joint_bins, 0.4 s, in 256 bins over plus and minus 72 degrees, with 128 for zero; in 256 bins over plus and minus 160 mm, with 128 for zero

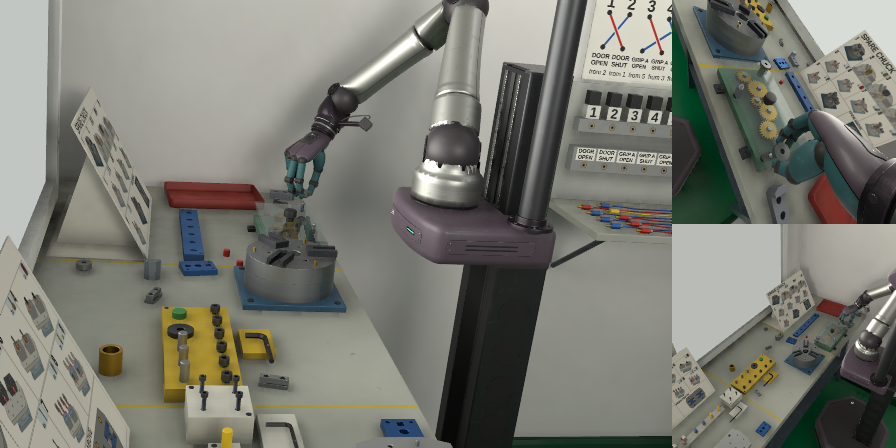R joints 108 39 50 114 11 44 -106, 289 -276 93, 0 0 -100, 83 56 0, 21, tips 15 29 124, 24 64 125, 6 66 125, -10 43 56, -22 41 51. Torso joints 705. Base. Camera 741 1627 631, -26 -92 -30, -97 23 11

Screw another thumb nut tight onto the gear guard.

123 128 122 128 133 126 122 16 129 128 129 128 128 128 128 128 128 128 128 128 128 128 128 128 128 128 128
